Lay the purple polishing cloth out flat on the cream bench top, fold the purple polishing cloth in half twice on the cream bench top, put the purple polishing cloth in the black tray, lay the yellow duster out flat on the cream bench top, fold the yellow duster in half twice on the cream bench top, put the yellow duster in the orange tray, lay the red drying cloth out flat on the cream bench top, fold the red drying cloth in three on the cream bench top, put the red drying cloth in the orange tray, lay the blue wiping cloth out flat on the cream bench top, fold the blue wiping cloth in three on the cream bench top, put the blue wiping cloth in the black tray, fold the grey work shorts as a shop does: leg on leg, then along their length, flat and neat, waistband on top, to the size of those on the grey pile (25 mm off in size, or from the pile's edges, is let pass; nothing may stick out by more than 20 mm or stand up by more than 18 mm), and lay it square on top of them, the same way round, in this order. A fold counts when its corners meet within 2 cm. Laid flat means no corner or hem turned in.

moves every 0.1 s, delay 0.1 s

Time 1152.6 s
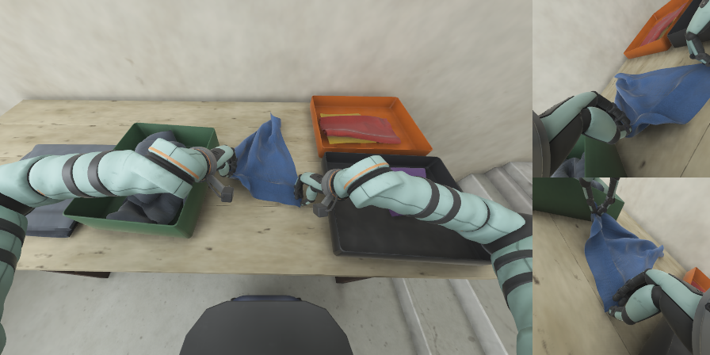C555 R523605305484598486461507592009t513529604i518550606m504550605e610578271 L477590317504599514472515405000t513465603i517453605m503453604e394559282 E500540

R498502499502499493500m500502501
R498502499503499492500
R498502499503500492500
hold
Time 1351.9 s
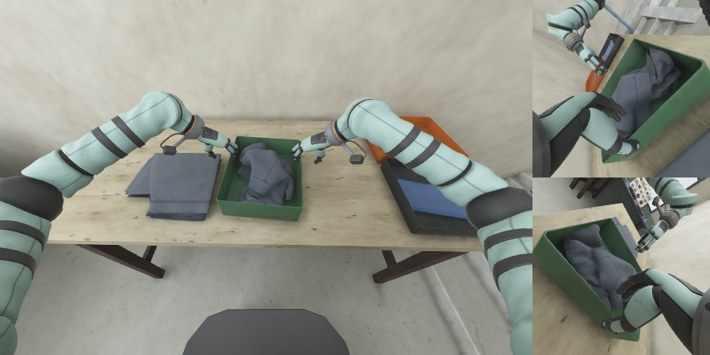C550 R531597348504597524401500515042t513511604i518566605m503566605e603568287 L466597352500597524400501499042t513488605i518433606m503434605e397563288 E500540

R495510497502495500500t501507499i500495499m500497499 L503509498502508500500t500498500i500502500m500502500
R497506498t500501500i500501500m500500499 L502505499t500499500i500501500m500501500
Ri500502500m500501500
hold
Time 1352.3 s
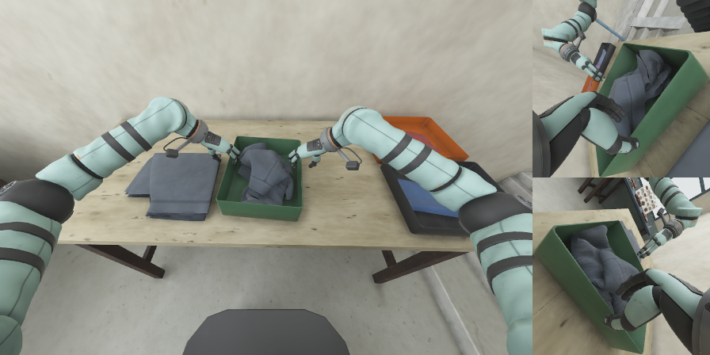C550 R529600347502596526400500509037t513514604i518564605m503564605e602571286 L467600352503597526400500509039t513487605i518435606m503435605e399566288 E500540

hold
R500503499 L500503500
R500506500 L500507500
R501510500500500499500 L500511500
R501513501 L499513502
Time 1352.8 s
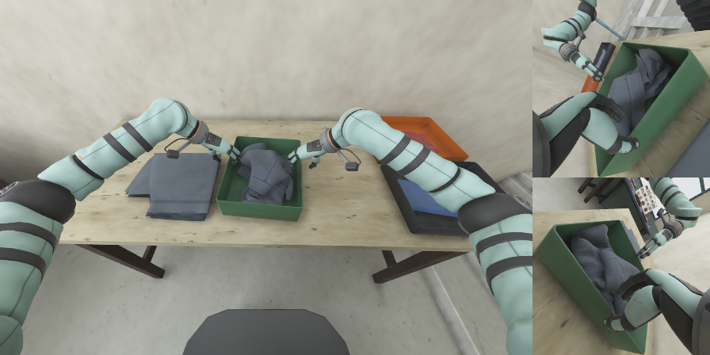C550 R529601347502596526400500509040t513513605i518565605m503565605e602572286 L467601352503597526400500509039t513487605i518435606m503435605e400567288 E500540

R500513501500500500500 L499513502
R500513500 L500513501
R501513501 L500514501
R501513501 L500514502500501500500
